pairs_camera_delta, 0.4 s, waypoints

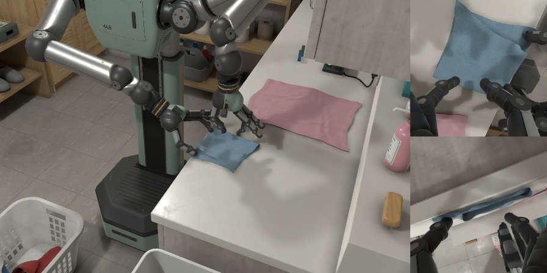R -12 10 1329, 78 62 12, 49 -71 50, 82, tips 0 -51 145, 23 103 129, 0 49 146, -23 103 129. L 68 -23 1312, 1 79 61, -97 -14 20, 31, tips 0 11 145, 23 -104 128, 0 -37 147, -23 -105 127. Camera 1759, 3 -78 -62

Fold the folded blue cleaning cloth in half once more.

R: position x=-1 y=+2 z=+1 rotation rx=+0.5 ry=+0.0 rz=+0.1 grip=+2 thumb thumb_x=+0 thumb_y=-2 thumb_z=+0 index index_x=+0 index_y=+0 index_z=+0 middle middle_x=+0 middle_y=+0 middle_z=+0 ring ring_x=+0 ring_y=-1 ring_z=+1 | L: position x=-35 y=+12 z=-12 rotation rx=+0.6 ry=-13.4 rz=-11.2 grip=+1 thumb thumb_x=+0 thumb_y=+1 thumb_z=+0 index index_x=+0 index_y=+1 index_z=+0 middle middle_x=+0 middle_y=+1 middle_z=+0 ring ring_x=+0 ring_y=-1 ring_z=-1
